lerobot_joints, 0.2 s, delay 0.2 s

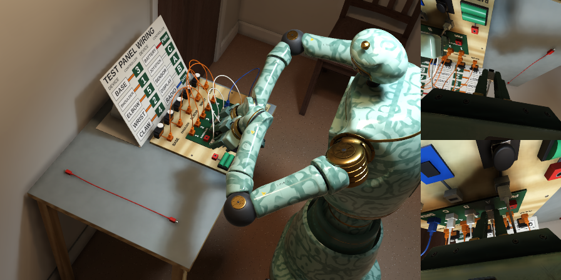R joints 94 9 -112 95 63 -86 129, 566 -1 47, 62 0 -79, 0 100 0, 15. L joints 77 47 -71 134 82 -118 117, 500 176 176, 58 1 -82, -1 100 1, 15. Torso joints 229. Base. Camera 175 1196 1433, 21 -62 -76, -91 -41 9
{"right_j1.pos": 93.6, "right_j2.pos": 9.3, "right_j3.pos": -111.7, "right_j4.pos": 94.5, "right_j5.pos": 63.0, "right_j6.pos": -86.1, "right_j7.pos": 128.5, "right_grip.pos": 14, "left_j1.pos": 77.4, "left_j2.pos": 46.9, "left_j3.pos": -70.9, "left_j4.pos": 133.5, "left_j5.pos": 81.9, "left_j6.pos": -118.0, "left_j7.pos": 116.8, "left_grip.pos": 14, "t1.pos": 228.6, "forward.pos": 0.0, "left.pos": 0.0, "turn_left.pos": 0.0}

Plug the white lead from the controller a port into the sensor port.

{"right_j1.pos": 93.7, "right_j2.pos": 9.6, "right_j3.pos": -111.5, "right_j4.pos": 94.9, "right_j5.pos": 63.6, "right_j6.pos": -85.9, "right_j7.pos": 128.2, "right_grip.pos": 27, "left_j1.pos": 77.6, "left_j2.pos": 46.9, "left_j3.pos": -70.9, "left_j4.pos": 133.6, "left_j5.pos": 82.1, "left_j6.pos": -118.1, "left_j7.pos": 116.9, "left_grip.pos": 0, "t1.pos": 228.0, "forward.pos": -0.1, "left.pos": 0.0, "turn_left.pos": 0.0}
